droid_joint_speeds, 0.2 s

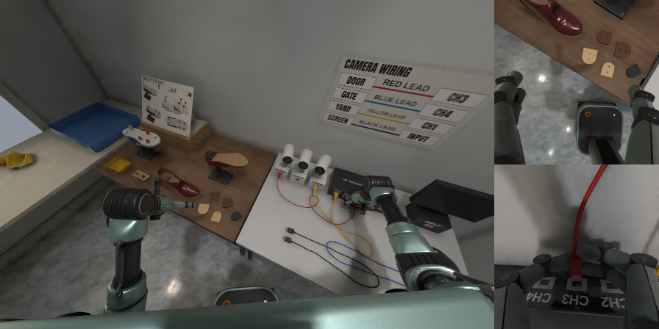R joints 13 36 65 27 -76 -75, 470 -556 30, 7 -16 -99, 47 87 -11, 8, tips 0 -15 129, 12 8 130, -12 12 130. L joints -6 7 138 6 -108 95, 421 248 235, 42 0 -91, 0 -100 0, 126, tips 0 75 145, 12 -74 147, -12 -74 147. Torso joints 807. Base. Camera 130 -6 786, 65 -4 -76, -6 -100 0

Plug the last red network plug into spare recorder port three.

[-0.06, 0.17, -0.09, 0.57, 0.20, -0.20, 1.00, 0.000, 0.000, 0.000, 0.000, 0.000, 0.000, 0.000, 0.000, 0.000, 0.00, -0.02, 0.01, -0.02, 0.00, -0.01, 0.00, 0.000, 0.000, 0.000, 0.000, 0.000, 0.000, 0.000, 0.000, 0.000, 0.000, 0.000, 0.000, 0.00]
